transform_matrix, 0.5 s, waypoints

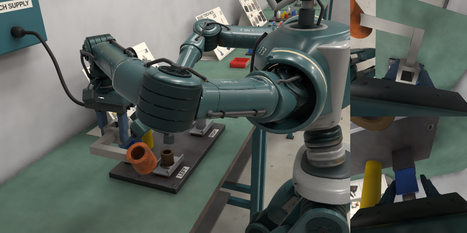R 499 151 959, 70 -2 -71, 2 100 0, 60. L 411 329 1082, 0 0 -100, 100 -2 0, 45. Base. Camera -48 914 1460, 41 -81 -42, -91 -42 -7
right matrix: -0.712 0.024 0.702 0.499 0.015 1.000 -0.018 0.151 -0.703 -0.002 -0.712 0.959; gripper: 0.060
left matrix: 0.025 1.000 -0.001 0.411 1.000 -0.025 -0.003 0.329 -0.003 0.000 -1.000 1.082; gripper: 0.045
base: 0.000 0.000 0.000

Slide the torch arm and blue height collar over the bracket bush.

right matrix: -0.712 0.024 0.702 0.499 0.017 1.000 -0.016 0.151 -0.702 0.001 -0.712 0.959; gripper: 0.018
left matrix: 0.025 1.000 -0.006 0.411 1.000 -0.025 0.002 0.329 0.002 -0.006 -1.000 1.083; gripper: 0.035
